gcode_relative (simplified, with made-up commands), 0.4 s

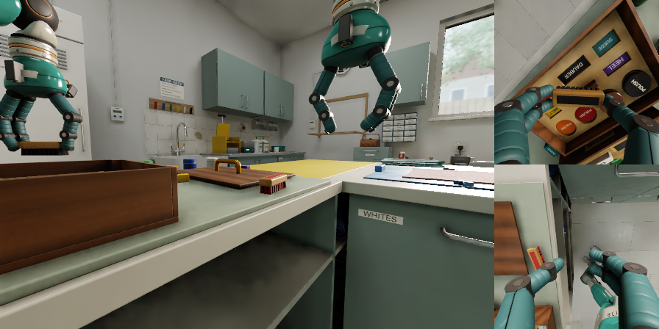R 455 -211 987, 0 0 -100, -77 -64 0, 37, tips 0 -28 146, 12 26 146, -12 26 146. L 596 321 956, 0 0 -100, -11 -99 0, 69, tips 0 45 145, 12 -41 146, -12 -41 146. Base. Camera 183 -13 946, 99 -14 -9, -14 -99 0

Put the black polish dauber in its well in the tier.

T1 G91 G1 X0.0 Y0.0 Z0.0 A0.0 B0.0 C0.0 S36.4
T2 G91 G1 X8.2 Y1.7 Z-1.5 A0.2 B0.1 C14.8 S54.9
